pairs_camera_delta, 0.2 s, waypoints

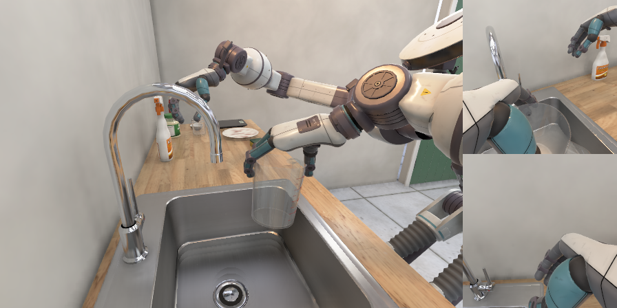R -129 -115 721, -5 96 -27, -100 -3 7, 30, tips 22 32 153, 30 83 154, 6 83 154. L 112 33 559, -13 68 73, 99 9 9, 119, tips 21 13 152, 30 -132 152, 5 -125 155. Camera 393, -3 -93 -36

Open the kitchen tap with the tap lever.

R: position x=-27 y=+29 z=-37 rotation rx=-7.6 ry=+2.8 rz=+1.9 grip=-1 thumb thumb_x=+0 thumb_y=+0 thumb_z=+0 index index_x=+0 index_y=+0 index_z=+0 middle middle_x=+0 middle_y=+0 middle_z=+0 | L: position x=-6 y=+15 z=-24 rotation rx=+2.8 ry=-7.9 rz=-4.9 grip=-13 thumb thumb_x=-1 thumb_y=-36 thumb_z=+5 index index_x=-2 index_y=+22 index_z=+5 middle middle_x=+2 middle_y=+20 middle_z=-1
